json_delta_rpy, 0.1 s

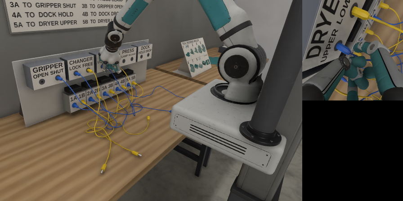R 722 -62 229, 50 -27 -82, -70 43 -56, 32, tips 0 29 99, 16 -5 147, 16 22 108, -10 13 147, 15 4 119. Base. Camera -81 675 593, 51 -74 -45, -80 -60 9

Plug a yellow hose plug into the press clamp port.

{"arm": {"position": {"x": -6.3, "y": -0.3, "z": 1.0}}}
